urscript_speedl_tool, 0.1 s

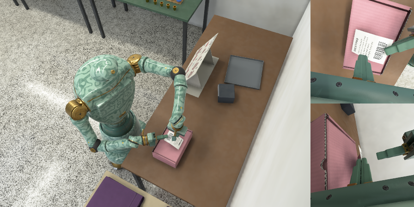R -50 1578 712, 97 13 20, 15 -98 -9, 0. L 23 1535 702, 0 100 1, -88 0 48, 0. Base. Camera 1715, -6 85 52, 100 7 0

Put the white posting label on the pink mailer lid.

speedl(in_tool([0.001, -0.071, 0.006, 0.42, -0.03, 0.44]), a=5) # right
rq_move(255) # right
speedl(in_tool([0.040, -0.037, 0.126, 0.00, 0.00, 0.00]), a=5) # left
rq_move(255) # left
set_base([0.000, 0.000, 0.00])
